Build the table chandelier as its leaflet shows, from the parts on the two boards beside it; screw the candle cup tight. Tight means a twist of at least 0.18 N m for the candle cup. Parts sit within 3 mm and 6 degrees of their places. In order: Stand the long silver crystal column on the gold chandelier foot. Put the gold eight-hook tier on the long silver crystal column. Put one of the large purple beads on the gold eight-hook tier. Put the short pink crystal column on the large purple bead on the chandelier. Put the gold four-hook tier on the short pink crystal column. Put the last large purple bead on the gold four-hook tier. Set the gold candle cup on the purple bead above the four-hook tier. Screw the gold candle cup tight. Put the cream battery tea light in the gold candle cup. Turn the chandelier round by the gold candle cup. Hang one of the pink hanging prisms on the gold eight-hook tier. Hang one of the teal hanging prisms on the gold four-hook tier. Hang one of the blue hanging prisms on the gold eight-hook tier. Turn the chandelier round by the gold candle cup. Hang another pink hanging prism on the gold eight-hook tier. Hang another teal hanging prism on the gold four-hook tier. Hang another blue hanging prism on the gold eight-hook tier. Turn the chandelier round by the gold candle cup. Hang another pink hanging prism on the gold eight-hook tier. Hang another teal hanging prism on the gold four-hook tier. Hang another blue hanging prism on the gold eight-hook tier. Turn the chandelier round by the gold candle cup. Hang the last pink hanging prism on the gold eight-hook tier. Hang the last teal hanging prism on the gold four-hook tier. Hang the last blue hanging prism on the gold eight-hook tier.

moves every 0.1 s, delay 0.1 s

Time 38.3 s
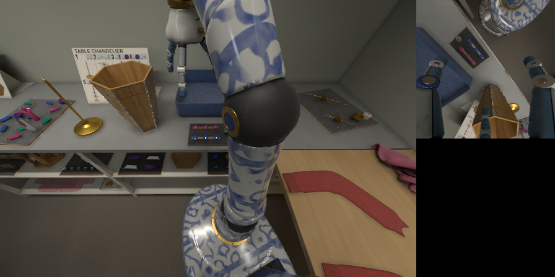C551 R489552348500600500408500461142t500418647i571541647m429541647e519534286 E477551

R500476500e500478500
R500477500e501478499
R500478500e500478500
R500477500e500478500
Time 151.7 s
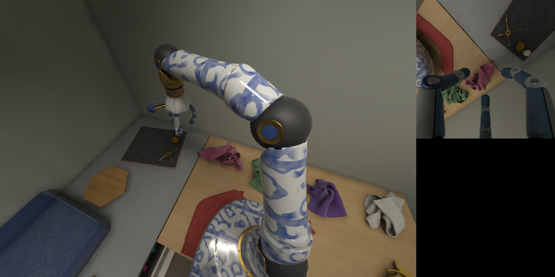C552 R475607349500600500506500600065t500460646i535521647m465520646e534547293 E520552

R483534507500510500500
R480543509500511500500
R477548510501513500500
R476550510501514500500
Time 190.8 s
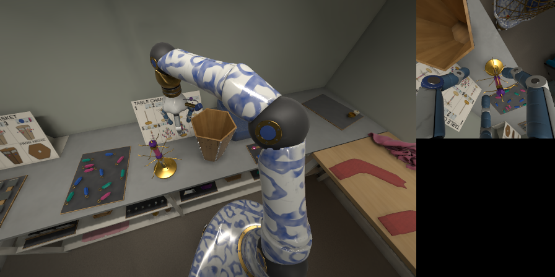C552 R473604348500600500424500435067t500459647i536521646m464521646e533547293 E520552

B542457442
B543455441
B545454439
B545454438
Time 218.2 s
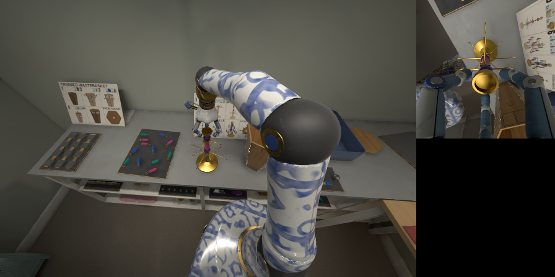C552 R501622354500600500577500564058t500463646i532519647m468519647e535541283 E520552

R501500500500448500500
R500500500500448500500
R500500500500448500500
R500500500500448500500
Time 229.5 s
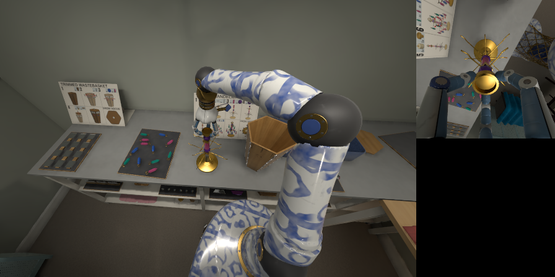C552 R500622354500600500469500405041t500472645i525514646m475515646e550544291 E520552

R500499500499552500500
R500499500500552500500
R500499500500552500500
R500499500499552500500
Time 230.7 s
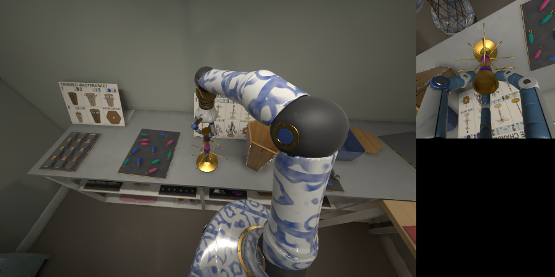C552 R500622354500600500456500590041t500472645i525514646m475515646e540541285 E520552

R500499500500552500500
R500499500500552500500
R500499500500552500500
R500499500500552500500
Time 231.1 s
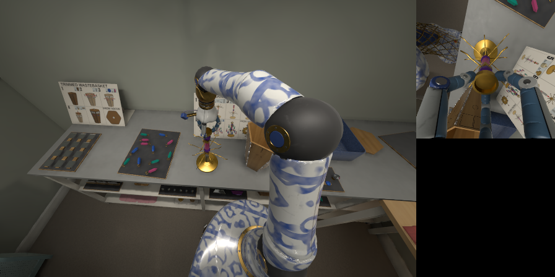C552 R500622354500600500533500594041t500472645i524514646m475515646e537541284 E520552

R500499500500552500500m510492496
R500499499500552500500
R500499499500553500500
R500499499500552500500
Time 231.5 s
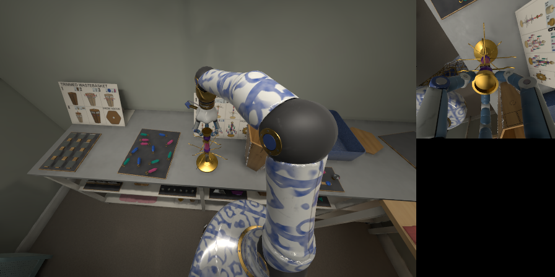C552 R500623354500600500590501543041t500472645i524514646m475514646e534541283 E520552

R500499500500552500500
R500499500500552500500
R500499500500552499500
R500499500500553499500
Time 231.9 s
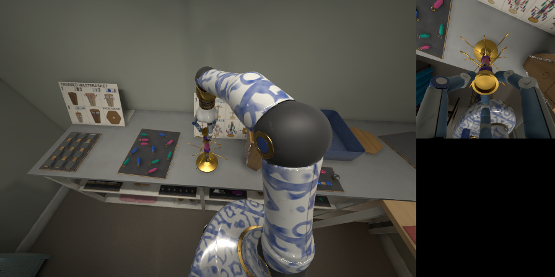C552 R500623354499600500594500466041t500472645i524514646m475514646e532541282 E520552

R500499500500548500500t500506498i492494497m508495497
R500499500500532500500t500502499i498498499m502498499
R500499500500516500500t500499500i501500500m499500500
Rt500499500i501501500m499500500
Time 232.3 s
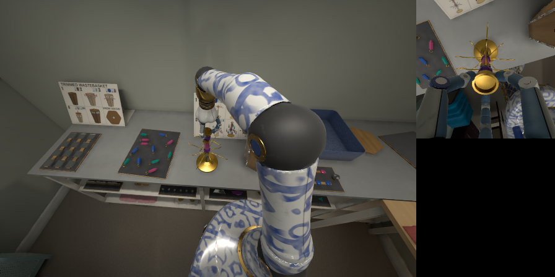C552 R500623354500600500559500419042t500471646i525514646m474515646e530541281 E520552

Rt500498500i501501500m498500500
Rt500497500i502501500m498501500
R500500500500500500500t500494500i505503500m495502500
Rt500495501i505503500
R500500500500491500500i504502500m497502500
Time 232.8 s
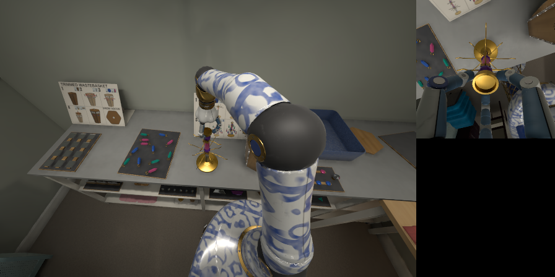C552 R500622354500600500557500418049t500467646i527516646m471516646e529541281 E520552

R500500500500479500500t500498501
R500500500500466500500
R500499499500455500500i501500500
R501499500500449500500
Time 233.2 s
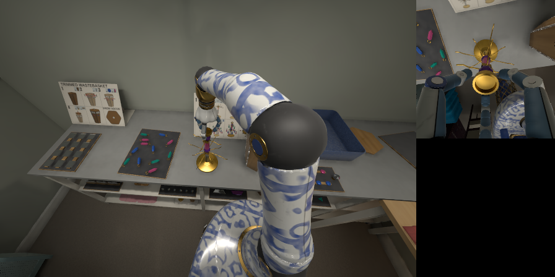C552 R500622354500600500579500438057t500464647i531518647m468518646e530541281 E520552

R501500500500448500500
R500500500500448500500
R500500500500448500500
R500500500500448501500
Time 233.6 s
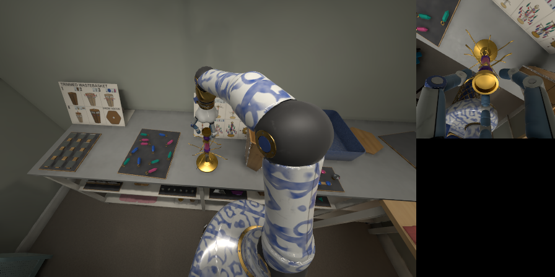C552 R500622354500600500599500511057t500463647i532518647m468518646e533541282 E520552

R500500500500448501500
R500499500500448500500
R500499500500448500500
R500500500500448500500
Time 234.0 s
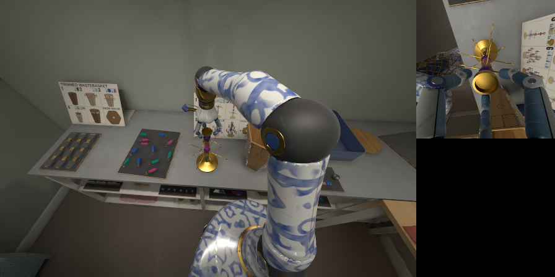C552 R500622354500600500562500579057t500463647i532518647m468518646e535541284 E520552

R500500500500448500500
R500500500500448500500
R500500500500448501500
R501500500500448500500
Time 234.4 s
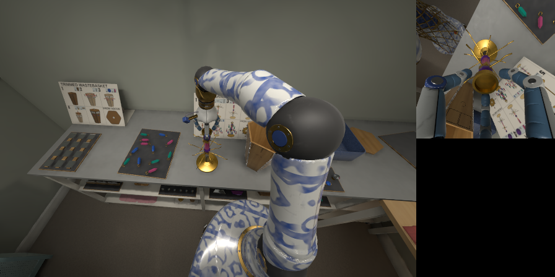C552 R500622354500600500488500599057t500463647i532518647m468518646e538541285 E520552

R500500499500448500500
R500500500500448500500
R500500500500448500500
R500500500500448500500
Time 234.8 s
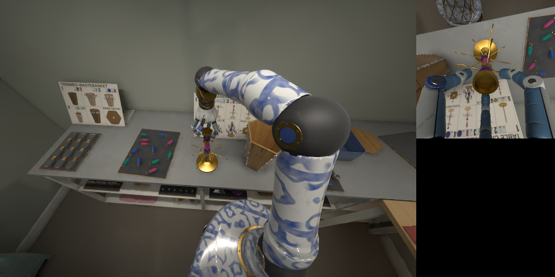C552 R500622354500600500421500561057t500463647i532518647m468518646e541541286 E520552

R500500500500448500500
R500499500500448500500
R500500500500448500500
R500500500500448500500
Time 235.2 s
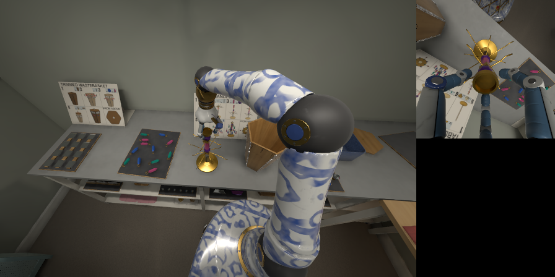C552 R500622354500600500401500487057t500463647i532518647m468518646e544542288 E520552

R500500500500448501500
R501500500500448501500
R501500499501448500500
R500500499501448500500
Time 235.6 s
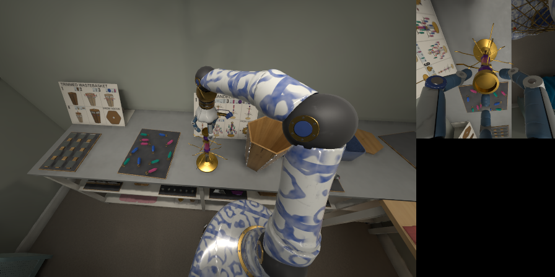C552 R500622354499600499440499420057t500463647i532518647m468518646e547543290 E520552

R500499500500448500500
R500499500500448500500
R500500500500449500500t500502500i499499500m501499500
R500500500500463500500t500505500i496498500m504498500
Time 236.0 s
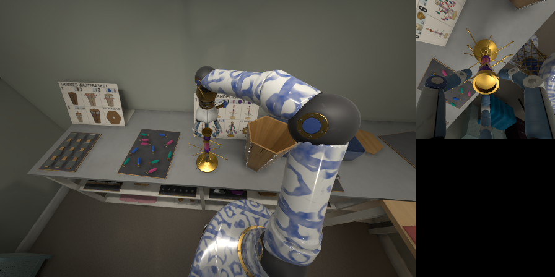C552 R500622354500600500515500401057t500463647i532518647m468518646e551545293 E520552

R500500500500481501500t500505500
R500500500500492501500t500505500i496498500m504498500
Rt500505500i496498500m504498500
Rt500504500i496498500m504498500
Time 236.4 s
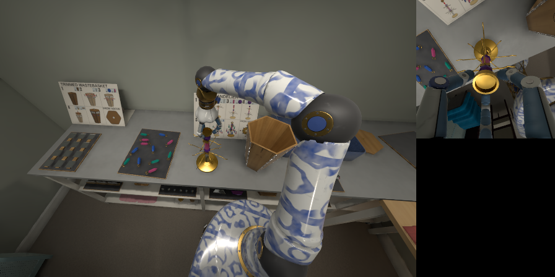C552 R500622354499600500550500413048t500469647i528516647m472516646e554546294 E520552

Rt500501500i499500500m501499500
R500500499500501500500t500505498i495497498m506496498
R500500500500509500500t500509497i489494496m511493496
R500500500500520500500t500512496i487492495m513492495
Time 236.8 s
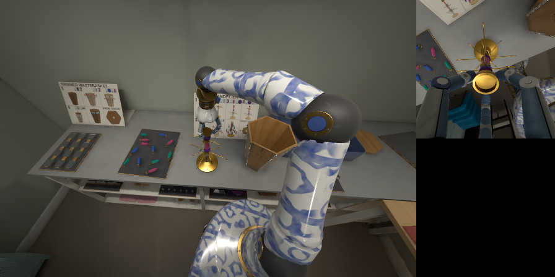C552 R500622354499600500550500413044t500471647i526515647m474515647e554546294 E520552

R500500500500534499500i487493495m513492495
R501500500500546499500t500510496
R501500500500551500500
R501499499500552500500
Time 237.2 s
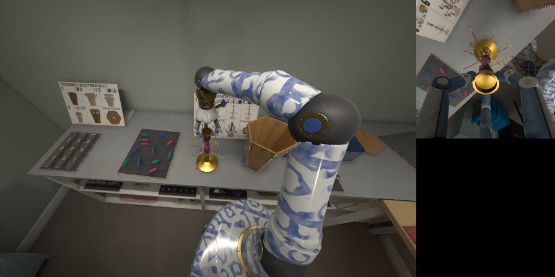C552 R500622354500600500503500400041t500472646i525514646m475515646e551545292 E520552

R500499500499552500500
R500499500499552500500
R500499499500552500500
R500499499500552500500
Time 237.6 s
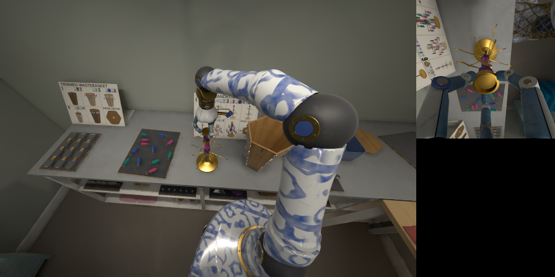C552 R500622354500600500432499427041t500472646i525514646m475515646e547543290 E520552

R500499500500552500500
R500499500500553500500
R500499500499552500500
R500499500499552500500
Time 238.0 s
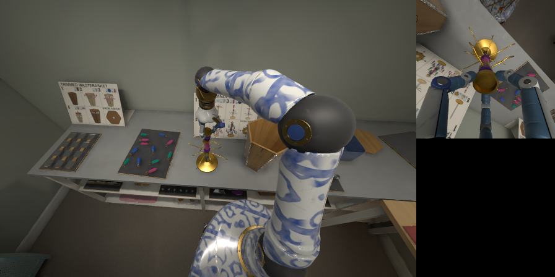C552 R500622354500600500400500498041t500472646i525514646m475515646e543542287 E520552

R500499500500552500500
R500499499500552500500
R500499499500552500500
R500499500500552500500
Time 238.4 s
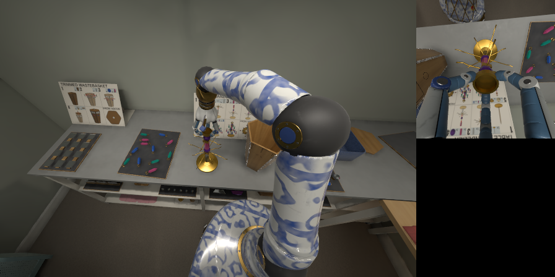C552 R500622354500600500428500569041t500472646i525514646m475515646e540541286 E520552

R500499500500553500500
R500499500500553500500i488494496m512491495
R500499500500552500500
R500499500500552500500
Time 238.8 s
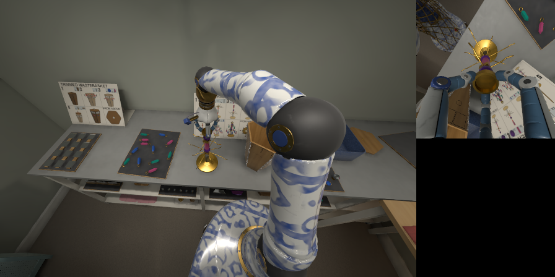C552 R500623354500600500499500600041t500472646i525514646m475515646e537541284 E520552

R500499500500552500500
R500499500500552500500
R500499500500553500500
R500499500500552500500
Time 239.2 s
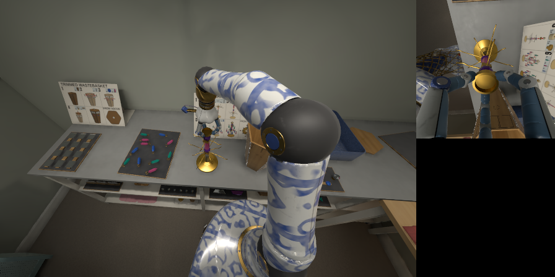C552 R500623354500600500570500571041t500472646i524514646m475514646e535541283 E520552

R500499500500552500500
R500499500500552500500
R500499500500552500500
R500499500500552500500
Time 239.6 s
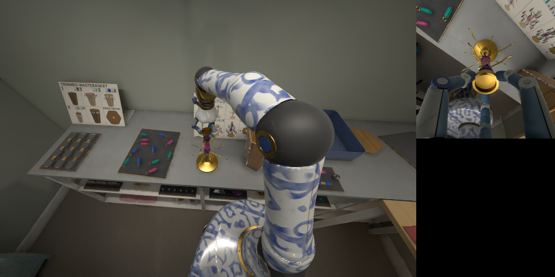C552 R500623354500600500600500500041t500472646i524514646m475514646e532541282 E520552

R500499500500552500500
R500499500500551500500t500508497i490495496m511494495
R500499500500538500500t500503499i496498498m505497498
R500499500500520500500t500499500i501500500m499500500
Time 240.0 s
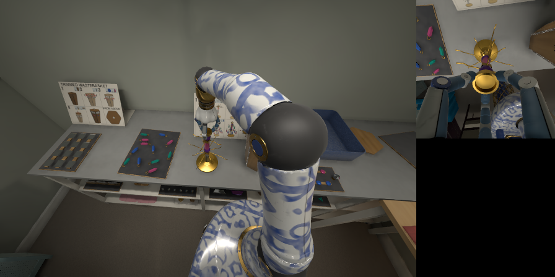C552 R500623354500600500571500429041t500472646i524514646m475514646e530541281 E520552

R501499500500507500500i501500500m499500500
R501499500500502500500t500498500i501501500m498500500
Rt500498500i502501500m498501500
Rt500496500i504503500m496502500
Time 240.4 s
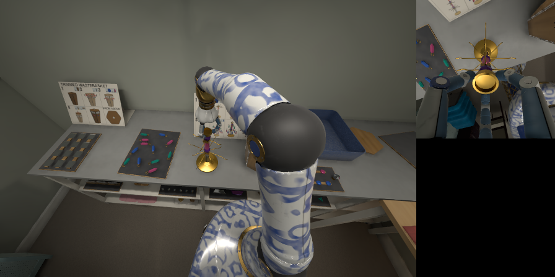C552 R500622354500600500556500417045t500470646i526515646m473515646e529541281 E520552

Rt500494500i505503500m496503500
R500500500500492500500
R500500500500480500500
R500500500500466500500
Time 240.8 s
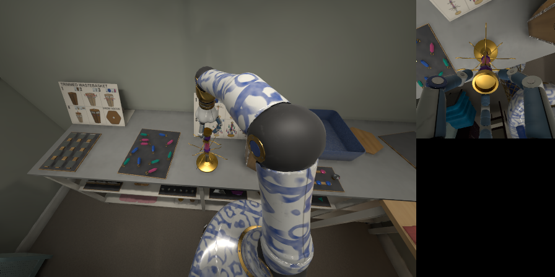C552 R500622354500600500560500420055t500464646i531517646m469518647e529541281 E520552

R500500500500454500500i501501500
R500499500500449500500
R500499500500447500500
R500500500500447500500
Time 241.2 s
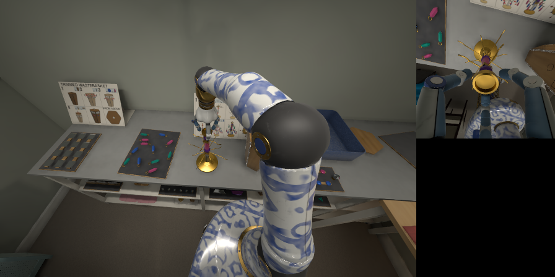C552 R500622354500600500596500471057t500463646i532518646m468518647e531541282 E520552

R500500500500446500500
R500500500500446500500
R500500500500447500500
R500500500500447501500
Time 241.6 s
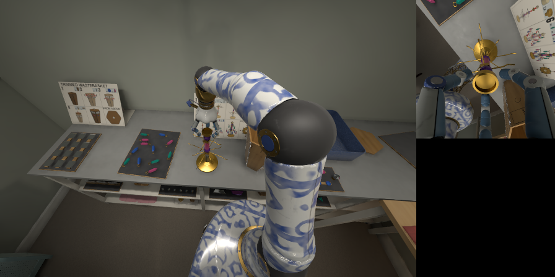C552 R500622354500600500587500550058t500463646i532519646m468518647e534541283 E520552

R501500500500446501500
R501500500500447500500
R500499499500447500500
R500499500500446500500
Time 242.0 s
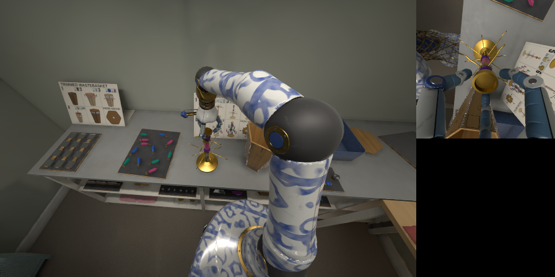C552 R500622354500600500524500597058t500463646i532519646m468518647e537541284 E520552

R500500500500446500500
R500500500500447500500
R500500500500446500500
R500500500500446500500
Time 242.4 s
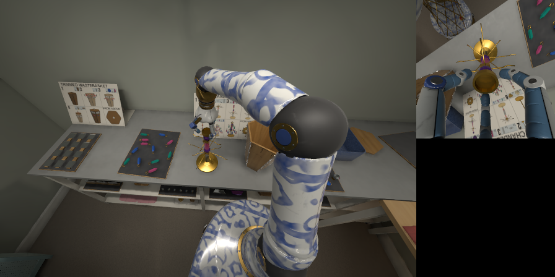C552 R500622354500600500446500584058t500463646i532519646m468518647e539541285 E520552

R500500500500447500500
R500500500500447500500
R500500500500447500500
R500500500500447500500
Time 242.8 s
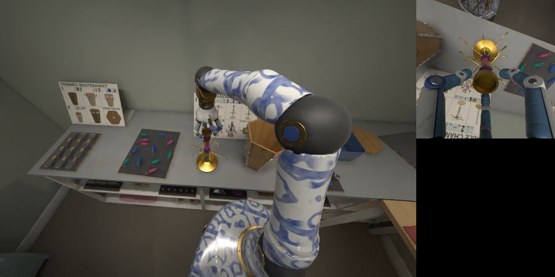C552 R500622354500600500402500518058t500463646i532519646m468518647e542542287 E520552

R500500500500447500500t500501500m501500500
R500500500500460500500t500506500i495497500m504498500
R500499499500479501500t500510500i491495500
R501499499500491500500t500504500i495497500m504497500
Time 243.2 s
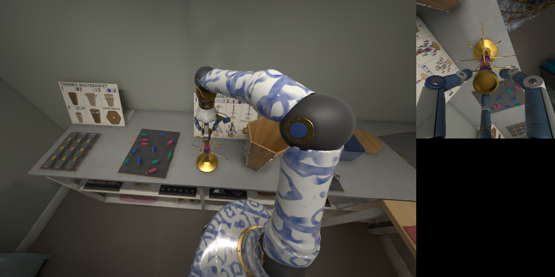C552 R500622354500600500415500448056t500465646i531518646m469518647e545543289 E520552

Rt500504500i496498500m504497500
Rt500499500i498498500m504498500
R500500500t500501500i499499500m502499500
R500500500t500504499i495497498m505497498
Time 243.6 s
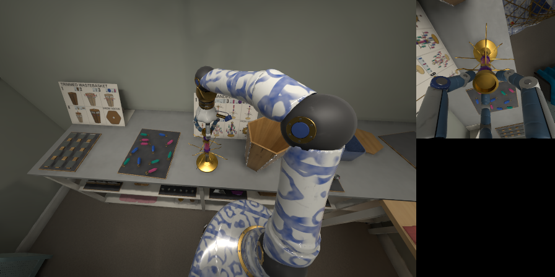C552 R500622354500600500419500441044t500470647i525515647m473515647e546543289 E520552

Rt500507498i492495497m508495497
R500500500500501500500
R500500500500509500500t500507498i492495497m508495497
R500500500500520500500
R500500500500533500500
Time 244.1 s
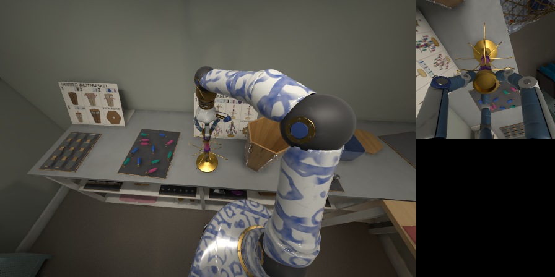C552 R500622354500600499414500449042t500472646i525514646m474515646e545543289 E520552

R500500500500545500500i491496497
R500500500500552500500
R500499500500554500500
R500499500500554500500
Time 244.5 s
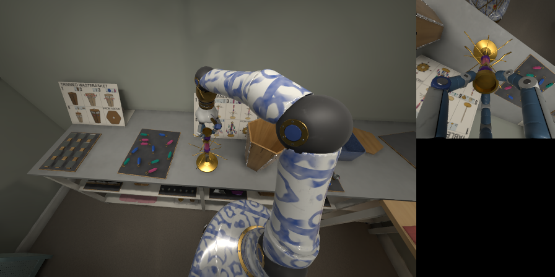C552 R500622354500600500401500515042t500472646i525514646m474515646e543542287 E520552

R500500500500553500500
R500500500500553500500
R500499500500554500500
R500499500500554500500
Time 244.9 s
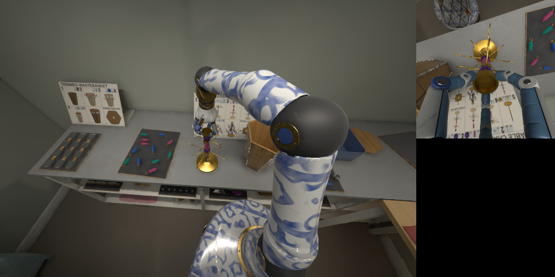C552 R500622354500600500443500582042t500472646i525514646m474515646e540541286 E520552

R500499500500554500500
R500499500500553500500
R500499500500553500500
R500499500500554500500i490498498m506494498
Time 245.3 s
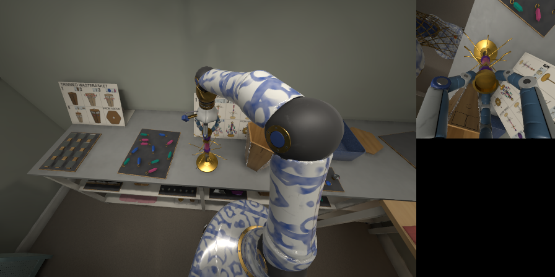C552 R500622354500600500520500598042t500472646i525513646m475516646e537541284 E520552

R500499500500554500500
R500500500500554500500
R501500501500555500500i489500497
R501500500500554500500
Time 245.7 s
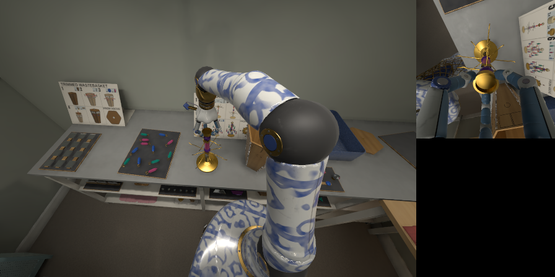C552 R500622354499600500585501553041t500472646i525511647m476516646e534541283 E520552

R501500499500554499500i489503497m504491498
R501500499499544500500
R500500500500491500500m503487497
hold
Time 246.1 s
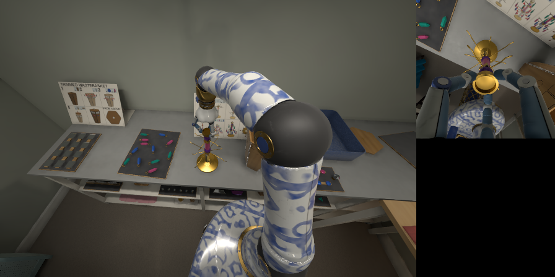C552 R500622355499600500600501494041t500473646i524513646m476519646e532541282 E520552

hold
Ri494496497m507491497
hold
Rt500507498i493494497m511490496
R499500498500503500500t500513495i486490493m518486492
R499501498500506500500t500516493i482487490m522484489
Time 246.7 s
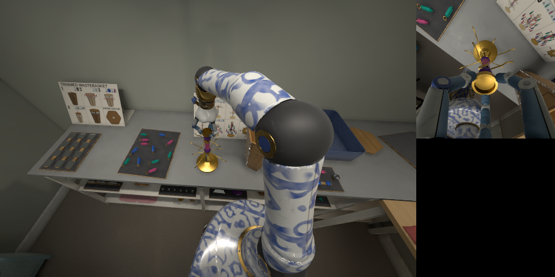C552 R500622355500600500599500513041t500473646i521516646m473516647e532541282 E520552

R499501499500507500500
R499502499500508501500m520483489
R498503499500508501500m519482490
R498503499500508500500m518481490
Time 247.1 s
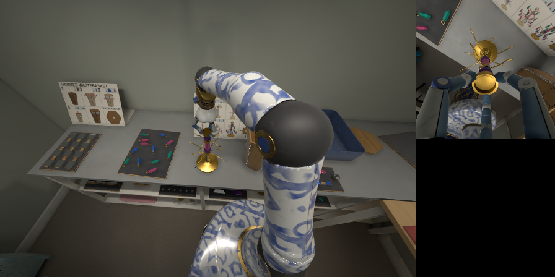C552 R500623355499600500600501503039t500473646i522514645m476517646e532541282 E520552

R498503500500508500500
R498503500500508500500i479490491m516480491
R498503500500506500500
R500500501500498500500i478491491m515478491
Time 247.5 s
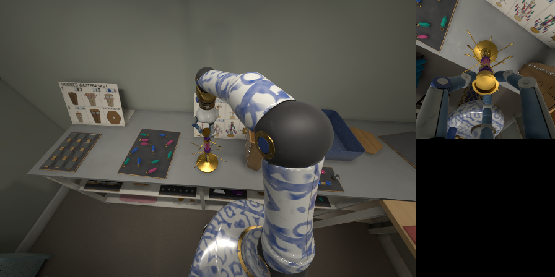C552 R500623355499600501600501491039t500473646i523513645m477518646e532541282 E520552

hold
hold
hold
Rt500517493i481491491
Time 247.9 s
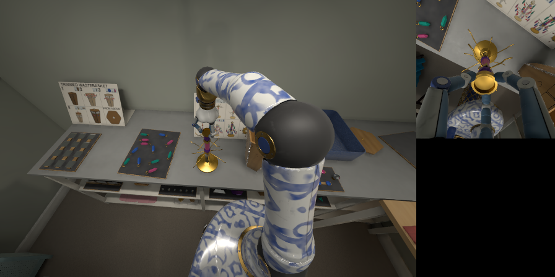C552 R501623355499600501600501493039t500472646i521513646m475516646e532541282 E520552

Rt500516494i482491491m517486491
Rt500505500i492496498m510490497
Rt500483506i513508506m491502504
Rt500460504i535519505m470515504
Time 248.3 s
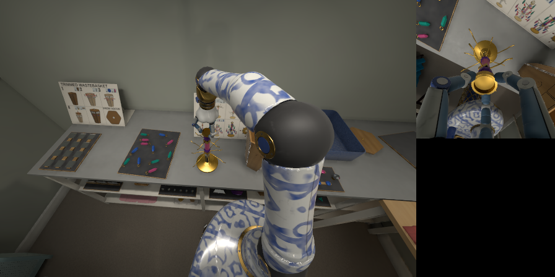C552 R501623355499600501600501493040t500472646i521514646m475516646e532541282 E520552

Rt500455501i545524501m458524500
Rt500465496i537519496m464522497
Rt500482496i522512495m478514496
Rt500491497m491506497
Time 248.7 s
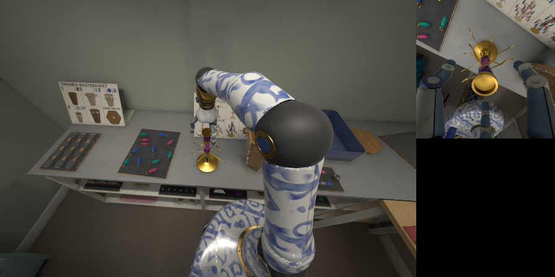C552 R501623355499600501600501493128t500427650i561535650m438535650e532541282 E520552

hold
Rt500496499
R500496500
R500491500500499500500t500501500i499500500
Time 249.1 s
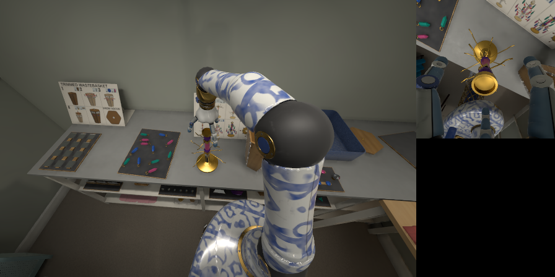C552 R501623355499600501600501493142t500418647i571541647m429541647e532541282 E520552

R497485499500491500500t500505500i498499500m502499500
R494480498500480500500t500507502i492495503m508495503
R491483497500470500500t500502500i499499499m502499500
R489489497500462499500t500504500i495497499m503498500
